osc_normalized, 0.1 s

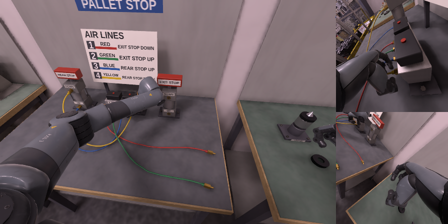R 432 -346 270, 0 0 -100, 90 44 0, 15, tips 17 24 108, 26 68 109, 6 44 75, -13 40 67. L 646 344 43, 12 3 -99, 43 -90 2, 12, tips 17 -27 108, 26 -66 109, 6 -44 75, -13 -40 67. Base. Head 14 44. Camera 130 20 616, 70 17 -69, 24 -97 0

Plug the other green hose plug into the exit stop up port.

[0.000, 0.000, 0.000, 0.000, 0.000, 0.000, 0.68, 0.000, 0.000, 0.000, 0.000, 0.000, 0.000, 0.000, 0.000, 0.000, 0.000, 0.000, 0.000, -0.017, -0.001, 0.022, 0.000, 0.000, -0.012, 0.75, 0.000, 0.000, 0.000, 0.000, 0.000, 0.000, 0.000, 0.000, 0.000, 0.000, 0.000, 0.000, 0.000, 0.000, 0.000, 0.000, 0.000]
